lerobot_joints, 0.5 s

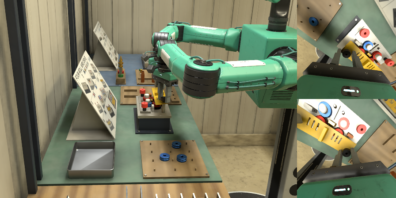R joints 91 34 -86 111 -88 94 -149, 517 -98 132, 0 0 -100, 73 -68 0, 28. L joints 94 30 -90 111 -87 91 -62, 508 69 132, 0 1 -100, 59 -81 0, 36. Torso joints 609. Base. Camera 613 1373 633, -3 -93 -36, -100 2 3
{"right_j1.pos": 90.7, "right_j2.pos": 33.5, "right_j3.pos": -86.0, "right_j4.pos": 111.2, "right_j5.pos": -88.0, "right_j6.pos": 94.0, "right_j7.pos": -149.2, "right_grip.pos": 25, "left_j1.pos": 93.8, "left_j2.pos": 29.6, "left_j3.pos": -89.6, "left_j4.pos": 110.9, "left_j5.pos": -86.7, "left_j6.pos": 91.3, "left_j7.pos": -62.4, "left_grip.pos": 32, "t1.pos": 609.2, "forward.pos": 0.0, "left.pos": 0.0, "turn_left.pos": 0.0}

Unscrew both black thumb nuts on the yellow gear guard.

{"right_j1.pos": 90.3, "right_j2.pos": 33.6, "right_j3.pos": -86.2, "right_j4.pos": 111.3, "right_j5.pos": -88.3, "right_j6.pos": 93.4, "right_j7.pos": -104.6, "right_grip.pos": 32, "left_j1.pos": 92.2, "left_j2.pos": 29.9, "left_j3.pos": -88.4, "left_j4.pos": 111.1, "left_j5.pos": -87.7, "left_j6.pos": 91.7, "left_j7.pos": -106.3, "left_grip.pos": 32, "t1.pos": 613.7, "forward.pos": 0.1, "left.pos": -0.1, "turn_left.pos": 0.0}
